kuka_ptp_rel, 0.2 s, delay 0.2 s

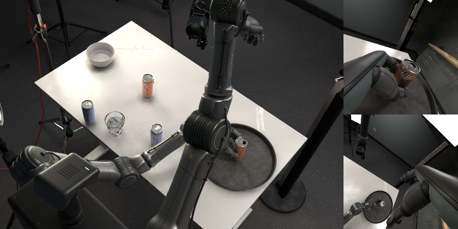R joints 123 13 34 15 -117 21, 710 -31 695, 0 0 -100, 100 0 0, 114, tips 18 -13 147, 25 124 148, 5 125 149, -15 125 145, -33 123 122. L joints 45 -8 68 30 -51 37, 819 -117 72, 8 -86 -51, -100 -9 0, 42, tips 18 -25 148, 25 -83 149, 4 -87 149, -15 -84 144, -33 -83 130. Torso joints 759. Camera -119 -461 1534, 48 37 -80, 67 -74 5

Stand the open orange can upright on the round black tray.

L: GRIP(44.2)
L: SET_index({index_x 0.0, index_y -1.0, index_z 0.0})
L: SET_middle({middle_x 0.0, middle_y -1.1, middle_z 0.0})
L: SET_little({little_x -0.1, little_y -1.1, little_z 0.0})
